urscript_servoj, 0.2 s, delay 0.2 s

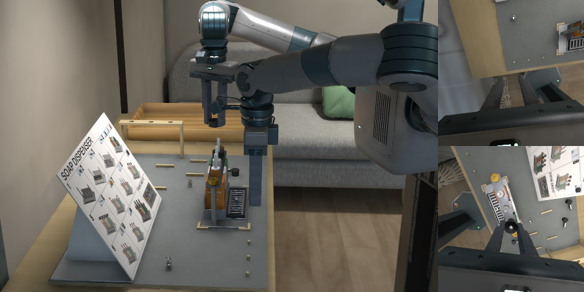R joints 110 47 -92 121 -72 94 -148, 492 -214 1098, 0 0 -100, 67 -74 0, 32. L joints 129 38 -124 117 -66 71 -135, 519 200 1068, 0 0 -100, -36 -93 0, 40. Torso joints 701. Base. Camera 932 1351 1661, -26 -89 -37, -96 28 -1
servoj([1.9233, 0.8119, -1.6016, 2.1113, -1.2528, 1.6423, -2.5744]) # right
rq_move(191) # right
servoj([2.2491, 0.6690, -2.1572, 2.0497, -1.1519, 1.2402, -2.3509]) # left
rq_move(175) # left
set_torso([0.701])
set_base([0.000, 0.000, 0.0000])

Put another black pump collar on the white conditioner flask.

servoj([1.9144, 0.7086, -1.5686, 2.0554, -1.2371, 1.6439, -2.8810]) # right
rq_move(211) # right
servoj([2.2497, 0.6692, -2.1567, 2.0505, -1.1515, 1.2399, -2.3503]) # left
set_base([0.000, 0.000, 0.0004])
